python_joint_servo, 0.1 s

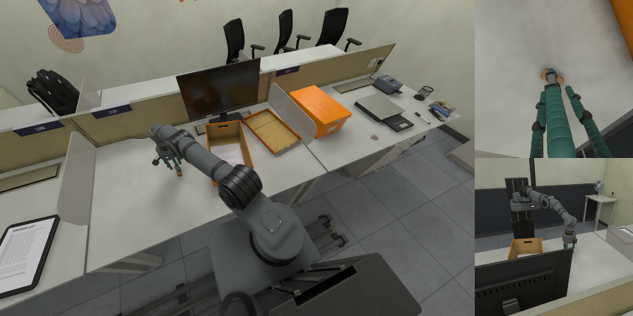R joints -21 -6 89 32 -19 69 19, 656 286 65, 0 0 -100, -19 -98 0, 54. Torso joints 855. Base. Camera 8 142 929, 54 -21 -81, -37 -93 0
arm.servo_j([-0.374, -0.099, 1.559, 0.555, -0.338, 1.210, 0.328])
arm.gripper.move(0.054)
torso.move(0.855)
base.move(0.000, 0.000, 0.000)

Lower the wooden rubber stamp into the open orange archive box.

arm.servo_j([-0.393, -0.077, 1.618, 0.480, -0.349, 1.221, 0.326])
